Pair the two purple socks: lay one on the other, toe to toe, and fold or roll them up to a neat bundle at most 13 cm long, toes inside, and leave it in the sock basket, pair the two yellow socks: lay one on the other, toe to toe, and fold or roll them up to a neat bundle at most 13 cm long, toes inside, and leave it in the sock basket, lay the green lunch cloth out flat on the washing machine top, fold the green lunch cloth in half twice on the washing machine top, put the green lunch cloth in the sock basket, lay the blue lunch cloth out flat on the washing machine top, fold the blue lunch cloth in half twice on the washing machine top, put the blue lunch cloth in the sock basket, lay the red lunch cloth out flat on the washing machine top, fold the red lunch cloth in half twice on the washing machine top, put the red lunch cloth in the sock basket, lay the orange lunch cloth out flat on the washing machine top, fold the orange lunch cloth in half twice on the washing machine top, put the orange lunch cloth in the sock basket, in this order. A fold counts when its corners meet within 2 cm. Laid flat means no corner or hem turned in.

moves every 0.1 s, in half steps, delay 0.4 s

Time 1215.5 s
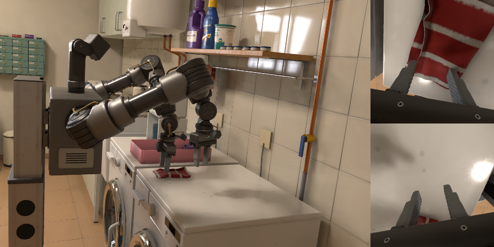C511 R524603592500600500430501429040e509516534 L488625637495599512538512408054e465518671

L502508494500500500497
hold
hold
L500496502500500500496
L502490504500500500508
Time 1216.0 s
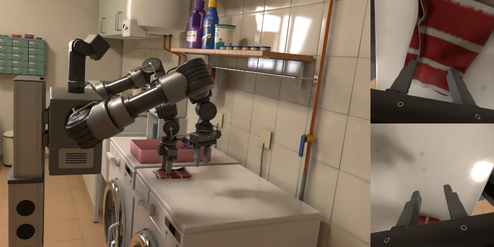C511 R524603592500600500430501429040e509516534 L490629636495599512538512408054e467521670

L504482508500500500503e490480504
L504476512
L504474514
L504478516
L508482518498496498500
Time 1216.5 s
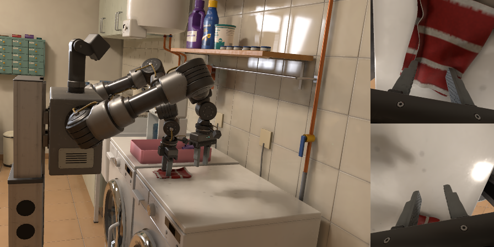C511 R524603592500600500430500429040e509516534 L490628636495599512538513408050e466519670

L508486520496490498500
L508488522496482496500
L510490524494476496500
L510490524492470496500
L510490524492468496500
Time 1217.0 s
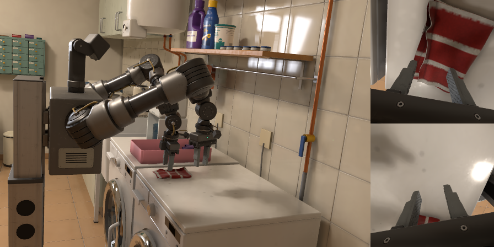C511 R524603592500600500430501429040e509516534 L492622640496599511539511409053e463516674

L510492522492468494500
L508494520492472494500
L506496514494478496500
L504496510496486498500
hold
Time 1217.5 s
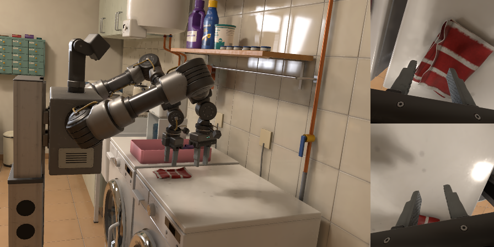C511 R524603592500600500430501429040e509516534 L494619646498600504560505420053e460516684

L502498502500498500500
L500500500
hold
hold
R498502508500496500497 L498500502500496500500
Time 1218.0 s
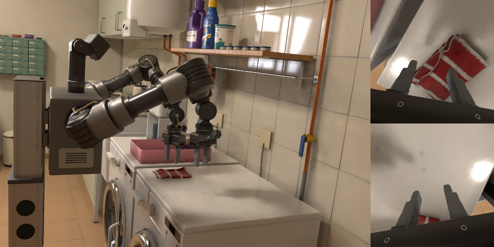C511 R524603592500600500430501429040e509516534 L495619648500600500571500429053e459517689

R496504516500490500500 L496498502500494500497
R494506530500484500500 L494496506500490500500
R494506542500478500497 L490494510500484500500
R492508552500472500500 L486494512500478500500e488492512
R490510558500468500500 L484494514500474500500
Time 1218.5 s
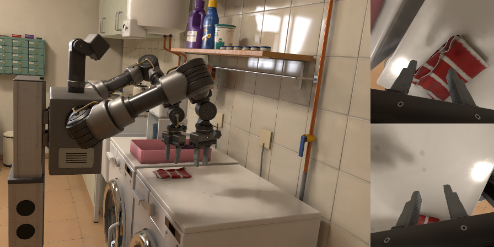C511 R524604592500600500431500428037e509516534 L495619649500600500572500431053e459517689

R491512564500466500500 L482492516500472500500
R491512564500468498496 L480492516500468500497
R488514562500472498500 L478492518500466500500
R490512558500478500500 L476490518500464500500
R490512554502482500500e488506552 L476488518500464500500
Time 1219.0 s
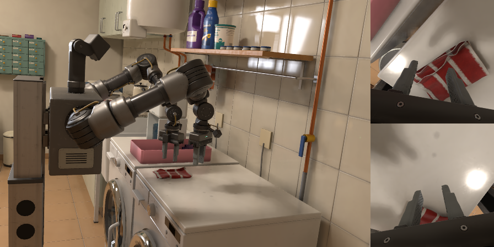C511 R522606604500600500449500414034e509517545 L492617651500600500583500444050e457516692

R490514552504486500500 L476490520500462502500
R490516554506488500500 L478490520500462502500
R490516558506488502500 L478490518500464500497e480490520
R488518560508490502500 L478490518500466500500
R488518556508490502500 L478492518500466500497
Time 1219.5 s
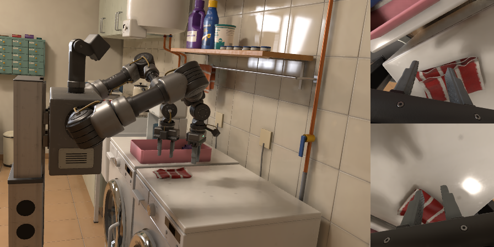C511 R520609621500600501469501405030e506519562 L486615657500600500597500475047e452515700

R488518554510490502500 L480492516500468500500
R490516552510492502500 L484492514500472500500
R492514544510494502500 L486494510500478502500
R492512538508494502500 L488494508500482502500
R494510526506496502500 L492496506500486500500
